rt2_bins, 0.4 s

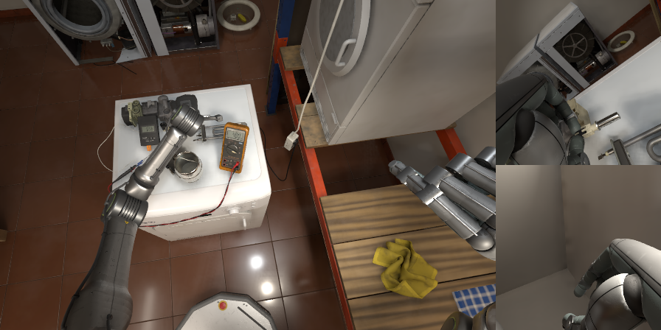R 578 60 663, 30 88 -37, -51 47 72, 14, tips 18 33 148, 18 79 149, 7 52 88, -12 48 78, -25 47 71. L 698 638 93, 2 14 -99, -65 -75 -11, 0, tips 20 -45 127, 22 -65 129, 8 -53 75, -12 -51 67, -26 -50 61. Camera 372 153 965, 31 22 -93, 59 -81 1

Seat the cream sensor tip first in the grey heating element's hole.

0 128 128 128 128 128 128 224 128 128 128 128 128 128 128 128 128 128 128 128 128 128 128 134 124 118 132 130 128 254 128 128 128 128 128 128 128 128 128 128 128 128 128 128 128
